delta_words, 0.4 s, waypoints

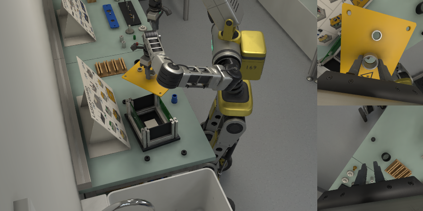R -21 1263 1810, 0 100 0, -38 0 -93, 20. L -39 1246 1425, 0 100 1, 57 -1 82, 43. Base. Camera 1475, 0 72 70, 100 0 0

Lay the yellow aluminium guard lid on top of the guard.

R right 0 tipaway 0 L left 1 up 4 near 110 cw 21 close 10 B500500500
